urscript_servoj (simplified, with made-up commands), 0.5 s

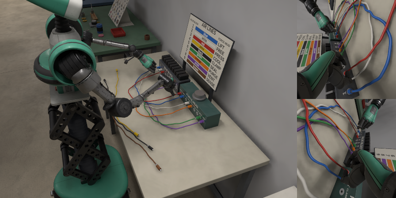R joints 33 15 -34 76 46 -53 -74, 584 -48 68, 53 -8 -84, 8 100 -5, 11, tips 18 29 106, 18 65 107, 6 44 74, -10 41 66, -21 39 59. L joints 32 51 -46 84 84 -34 -88, 565 252 66, 60 11 -80, -16 99 1, 11, tips 18 -29 106, 18 -65 108, 7 -43 74, -10 -40 65, -21 -39 59. Torso joints 352. Base. Camera 6 -1169 982, 27 74 -61, 94 -35 0
right: servoj([0.5691, 0.2559, -0.5977, 1.3295, 0.8032, -0.9247, -1.2994])
right: rq_move(226)
right: set_thumb([0.018, 0.029, 0.106])
right: set_index([0.018, 0.065, 0.107])
right: set_middle([0.006, 0.044, 0.074])
right: set_ring([-0.010, 0.041, 0.066])
right: set_little([-0.021, 0.039, 0.059])
left: servoj([0.5583, 0.8823, -0.8030, 1.4633, 1.4677, -0.5859, -1.5319])
left: rq_move(227)
left: set_thumb([0.018, -0.029, 0.106])
left: set_index([0.018, -0.065, 0.108])
left: set_middle([0.007, -0.043, 0.074])
left: set_ring([-0.010, -0.040, 0.065])
left: set_little([-0.021, -0.039, 0.059])
set_torso([0.352])
set_base([0.000, 0.000, 0.0000])

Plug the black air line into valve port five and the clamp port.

right: servoj([0.2001, 0.4558, -0.4579, 1.7813, 0.5663, -0.8871, -0.9416])
right: set_middle([0.006, 0.043, 0.073])
left: servoj([0.0097, 1.0038, -0.4887, 1.9292, 0.4622, -0.5006, -0.4414])
left: rq_move(226)
left: set_thumb([0.018, -0.028, 0.106])
left: set_index([0.018, -0.064, 0.108])
left: set_ring([-0.010, -0.041, 0.066])
left: set_little([-0.021, -0.039, 0.060])
